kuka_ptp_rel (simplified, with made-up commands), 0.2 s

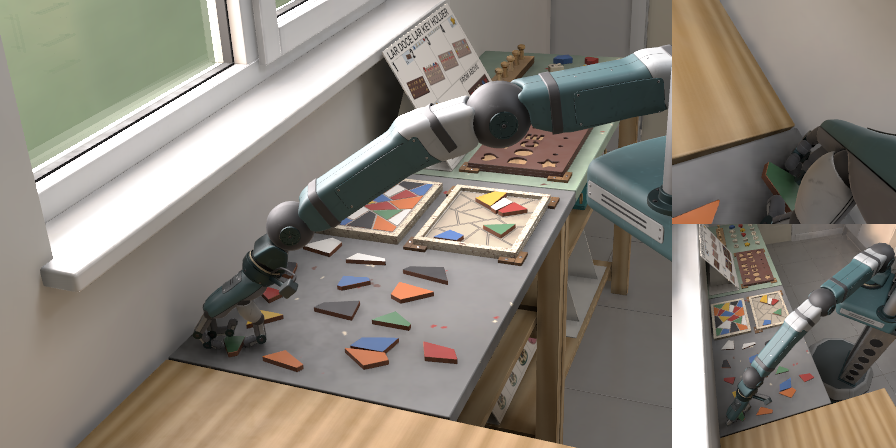R joints -71 88 34 21 -1, 304 737 -1, 1 0 -100, 32 95 0, 21, tips 16 22 107, 17 71 108, 6 43 74. Torso joints 661. Base. Camera -1030 974 866, 85 -28 -44, -34 -94 -8

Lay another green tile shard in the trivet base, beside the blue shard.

PTP_REL {A1 0.03, A2 0.51, A3 -0.74, A4 0.23, A5 -0.02}
GRIP(20.7)
